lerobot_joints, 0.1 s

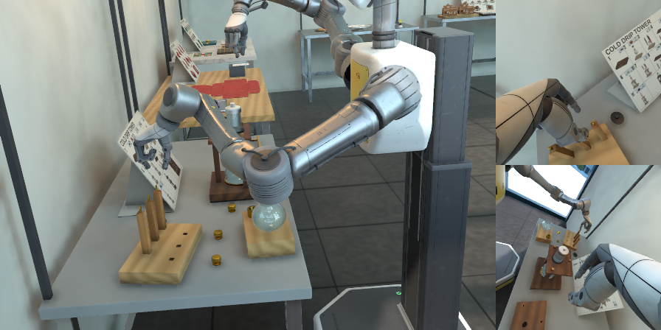R joints 90 111 -65 103 140 -83 -42, 463 -481 464, 0 0 -100, 45 89 0, 18, tips 15 27 134, 17 75 135, 7 47 80, -11 44 71. L joints 60 40 -44 104 48 -80 55, 724 92 248, -1 -16 -99, -98 19 -2, 20, tips 14 -25 134, 16 -77 135, 7 -47 80, -11 -44 71. Torso joints 656. Base. Camera 456 1425 727, 1 -94 -35, -100 2 -7
{"right_j1.pos": 90.4, "right_j2.pos": 110.6, "right_j3.pos": -65.2, "right_j4.pos": 103.0, "right_j5.pos": 139.6, "right_j6.pos": -83.2, "right_j7.pos": -42.3, "right_grip.pos": 17, "right_thumb_x.pos": 14.7, "right_thumb_y.pos": 26.9, "right_thumb_z.pos": 133.9, "right_index_x.pos": 16.7, "right_index_y.pos": 74.7, "right_index_z.pos": 135.2, "right_middle_x.pos": 6.7, "right_middle_y.pos": 47.1, "right_middle_z.pos": 79.9, "right_ring_x.pos": -10.7, "right_ring_y.pos": 43.7, "right_ring_z.pos": 71.1, "left_j1.pos": 59.7, "left_j2.pos": 39.6, "left_j3.pos": -44.4, "left_j4.pos": 103.7, "left_j5.pos": 47.9, "left_j6.pos": -79.9, "left_j7.pos": 55.4, "left_grip.pos": 20, "left_thumb_x.pos": 14.4, "left_thumb_y.pos": -25.0, "left_thumb_z.pos": 133.9, "left_index_x.pos": 16.3, "left_index_y.pos": -76.7, "left_index_z.pos": 135.1, "left_middle_x.pos": 7.0, "left_middle_y.pos": -46.5, "left_middle_z.pos": 79.9, "left_ring_x.pos": -10.7, "left_ring_y.pos": -43.8, "left_ring_z.pos": 71.4, "t1.pos": 655.6, "forward.pos": 0.0, "left.pos": 0.0, "turn_left.pos": 0.0}

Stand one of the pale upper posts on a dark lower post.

{"right_j1.pos": 90.4, "right_j2.pos": 110.6, "right_j3.pos": -65.1, "right_j4.pos": 103.1, "right_j5.pos": 139.6, "right_j6.pos": -83.2, "right_j7.pos": -42.3, "right_grip.pos": 17, "right_thumb_x.pos": 14.4, "right_thumb_y.pos": 26.5, "right_thumb_z.pos": 134.4, "right_index_x.pos": 16.4, "right_index_y.pos": 74.7, "right_index_z.pos": 135.1, "right_middle_x.pos": 6.7, "right_middle_y.pos": 47.3, "right_middle_z.pos": 80.1, "right_ring_x.pos": -10.7, "right_ring_y.pos": 43.0, "right_ring_z.pos": 70.6, "left_j1.pos": 59.3, "left_j2.pos": 36.2, "left_j3.pos": -46.3, "left_j4.pos": 100.9, "left_j5.pos": 42.2, "left_j6.pos": -79.6, "left_j7.pos": 60.1, "left_grip.pos": 20, "left_thumb_x.pos": 14.2, "left_thumb_y.pos": -24.6, "left_thumb_z.pos": 133.9, "left_index_x.pos": 16.1, "left_index_y.pos": -76.3, "left_index_z.pos": 135.1, "left_middle_x.pos": 6.9, "left_middle_y.pos": -46.6, "left_middle_z.pos": 80.1, "left_ring_x.pos": -10.7, "left_ring_y.pos": -43.8, "left_ring_z.pos": 71.5, "t1.pos": 655.6, "forward.pos": 0.1, "left.pos": 0.0, "turn_left.pos": 0.0}
